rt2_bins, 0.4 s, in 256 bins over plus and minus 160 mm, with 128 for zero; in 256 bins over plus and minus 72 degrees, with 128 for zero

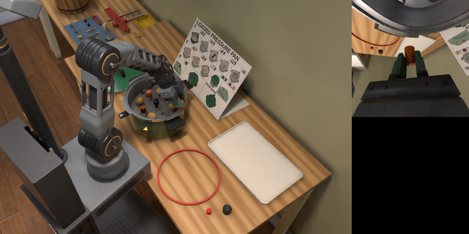R 418 -32 229, 20 -42 -89, 91 42 0, 23. Base. Camera -262 -660 1254, 46 44 -77, 69 -73 0

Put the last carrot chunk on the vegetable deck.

0 117 181 86 128 128 130 209 128 128 128
